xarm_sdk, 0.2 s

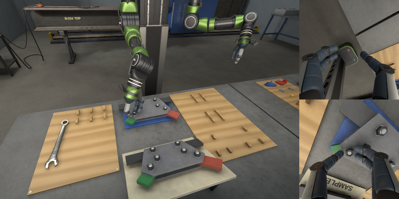R 564 -290 57, -2 2 -100, -62 78 3, 26, tips 0 -22 146, 12 21 147, -12 21 146. L 349 452 164, -1 0 -100, 83 -56 0, 55, tips 0 37 146, 12 -35 146, -12 -36 146. Base. Camera 1049 -374 537, -73 24 -63, 29 96 4
right.set_servo_cartesian([564.3, -290.2, 57.4, 178.4, -0.3, -141.6])
right.set_gripper_position(176)
right.move_thumb(0.0, -22.1, 145.5)
right.move_index(11.5, 21.1, 146.7)
right.move_middle(-11.5, 21.1, 146.4)
left.set_servo_cartesian([348.8, 452.0, 164.2, -179.7, 0.3, 55.6])
left.set_gripper_position(371)
left.move_thumb(0.0, 36.6, 145.7)
left.move_index(11.5, -35.0, 146.2)
left.move_middle(-11.5, -36.2, 146.4)
base.move(0.0, 0.0, 0.0)

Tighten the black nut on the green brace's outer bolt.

right.set_servo_cartesian([565.1, -290.0, 56.7, 178.1, 0.3, -139.1])
right.set_gripper_position(113)
right.move_thumb(0.0, -18.0, 145.5)
right.move_index(11.5, 16.9, 146.6)
right.move_middle(-11.5, 16.1, 146.4)
left.set_servo_cartesian([348.7, 451.9, 164.3, -179.8, 0.3, 55.6])
left.set_gripper_position(374)
left.move_index(11.5, -35.3, 146.2)
left.move_middle(-11.5, -36.3, 146.4)
